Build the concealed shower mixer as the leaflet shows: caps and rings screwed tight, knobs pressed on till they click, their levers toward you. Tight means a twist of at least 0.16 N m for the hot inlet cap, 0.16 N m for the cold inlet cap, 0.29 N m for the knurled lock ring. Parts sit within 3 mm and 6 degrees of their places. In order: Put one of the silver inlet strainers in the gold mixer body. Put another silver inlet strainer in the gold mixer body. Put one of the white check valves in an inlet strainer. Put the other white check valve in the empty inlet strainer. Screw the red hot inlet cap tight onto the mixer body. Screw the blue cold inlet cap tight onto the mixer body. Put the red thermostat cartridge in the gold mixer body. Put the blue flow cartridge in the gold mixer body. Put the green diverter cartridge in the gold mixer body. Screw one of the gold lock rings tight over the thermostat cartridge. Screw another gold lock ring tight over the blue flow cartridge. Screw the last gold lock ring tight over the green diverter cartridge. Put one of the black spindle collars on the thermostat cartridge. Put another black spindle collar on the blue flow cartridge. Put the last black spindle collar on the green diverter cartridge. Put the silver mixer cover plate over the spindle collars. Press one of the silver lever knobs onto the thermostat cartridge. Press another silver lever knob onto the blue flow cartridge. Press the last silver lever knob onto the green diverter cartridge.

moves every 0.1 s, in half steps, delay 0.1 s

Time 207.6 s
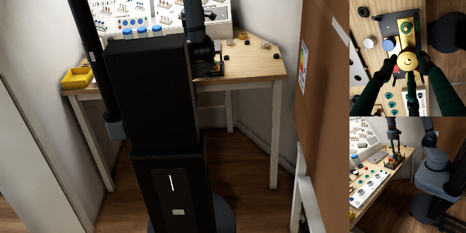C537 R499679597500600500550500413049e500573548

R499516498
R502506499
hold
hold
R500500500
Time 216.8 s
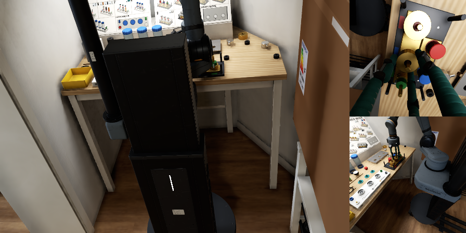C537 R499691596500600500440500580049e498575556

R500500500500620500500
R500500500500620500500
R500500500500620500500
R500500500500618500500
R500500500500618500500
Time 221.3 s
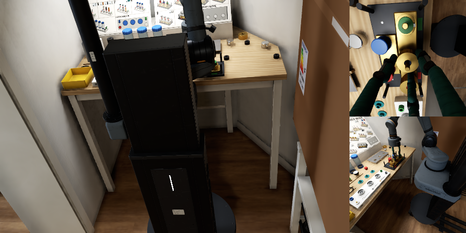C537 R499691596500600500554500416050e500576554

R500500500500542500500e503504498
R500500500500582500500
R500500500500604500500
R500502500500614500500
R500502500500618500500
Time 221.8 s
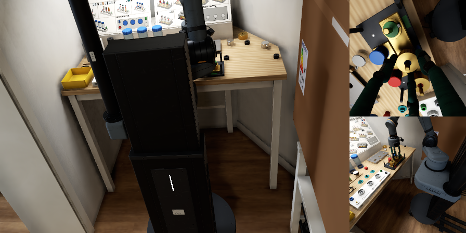C537 R499691596500600500496500400050e500576554

R500502500500620500500
R500502500500620500500
R500500500500618500500
R500500500500618500500
R500500500501620502500
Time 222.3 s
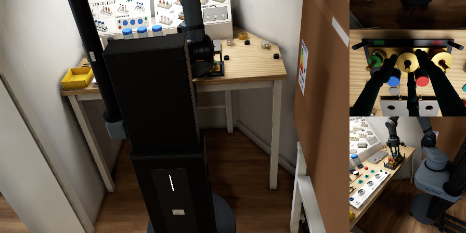C537 R499691596501600500408500460050e499575555

R500500500501620502500e502500499
R500500500500618500500
R500500500500618500500
R500500500500620500500
R500500500500620500500
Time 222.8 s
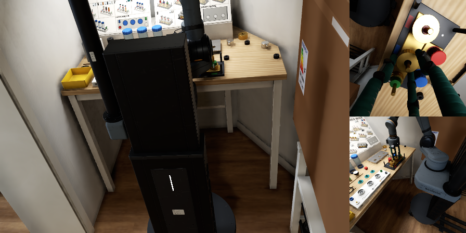C537 R499691596500600500424500565050e498575556

R500500500500620500500
R500500500500620500500
R500500500500618500500e500500500
R500500500500618500500
R500500500500620500500
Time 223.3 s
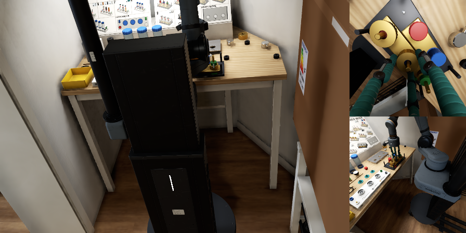C537 R499691596500600500526500596050e497574557

R500500500500620500500
R500500500500618500500
R500500500500608500500
R500500500500594500514
R500500500500556500509
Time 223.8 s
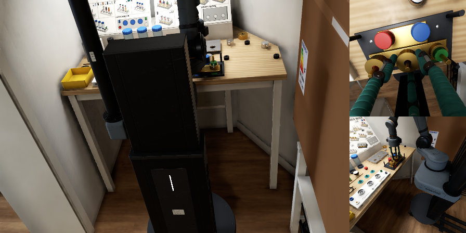C537 R499691596500600500599500515051e495573558

hold
hold
R500500500500492500500
R500500500500460500500
R500500500500422500500
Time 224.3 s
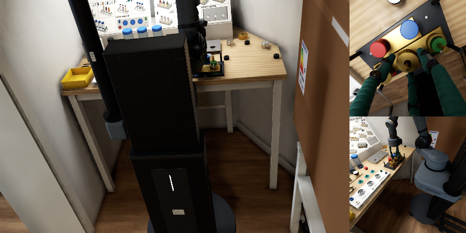C537 R499691596500600500598500519059e495573558

R502500499500396500500
R502500499500386500500
R500500500500382500500
R500500500500382500500
R500500500500382500500
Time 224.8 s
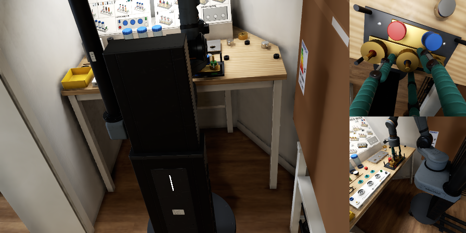C537 R499691596500600500542500591059e497574557

R500500500500382500500
R498500501500382500500e512506492
R498500501500380500500
R502500499499380503500
R500500500499382503500
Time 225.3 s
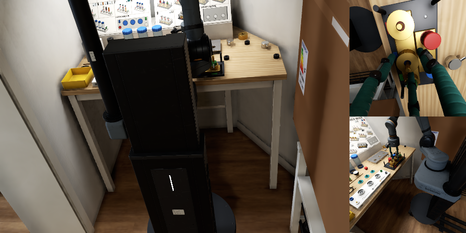C537 R499691596501600500437500577059e499575556

R498500501500382500500
R500500500500382500500
R500500500500380500500
R499500498500380500500
R501500497500382500500
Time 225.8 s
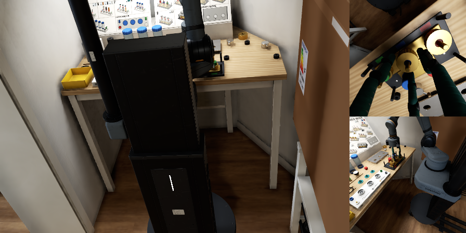C537 R499691597500600500403500476059e499575555

R502500499498382501500
R500500500498382501500
R499500503500380500500
R500500500500380500500
R499500498500382500500
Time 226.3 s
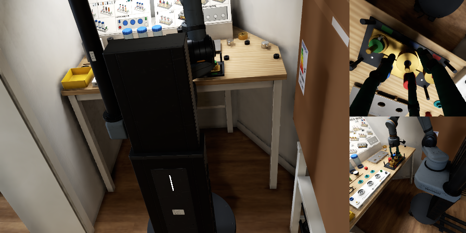C537 R499691596500600500479500402059e500576554

R500500500500390500500
R501500502500406500485
R501500502500444500500
R500500500
hold
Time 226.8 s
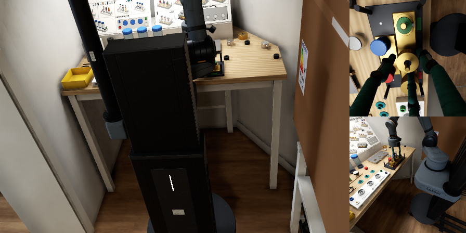C537 R499691596500600500554500416052e500576554

hold
hold
R500500500500500500492
hold
hold
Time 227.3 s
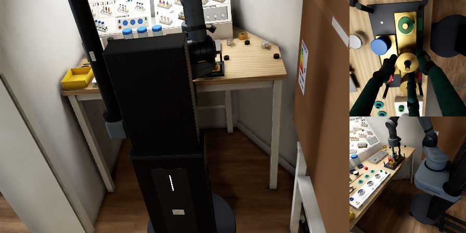C537 R499691596500600500554500416051e500576554

R500500500500540500500
R500500500500582500500
R500502500500604500500e502502496
R502502499500614500500
R502500499500618500500
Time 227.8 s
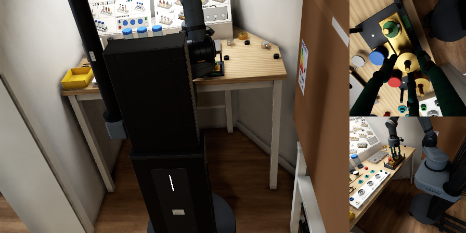C537 R499691596500600500496500400051e500577554

R502500499500618500500
R502500499500620500504
R502502499500620500500
R502502499500620500500
R502500499500618500500
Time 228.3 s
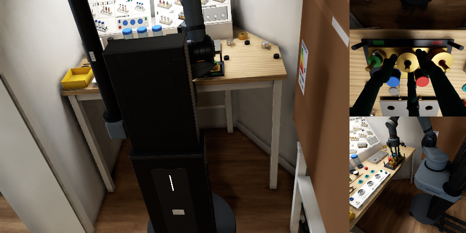C537 R499692596500600500404500471051e500576555

R502500499500618500500
R502500499500620500500
R502500499500620500500
R502500499500620500500
R502500499500618500500e500500500
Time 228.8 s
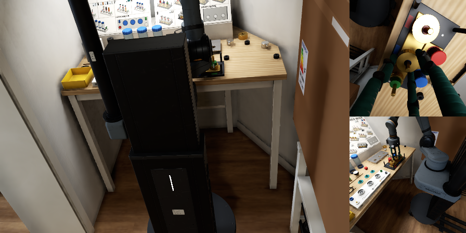C537 R499692596500600500425500566051e498575556

R500500500500618500500
R500500500500620500500
R500500500500620500500
R500500500500620500500
R500500500500618500500
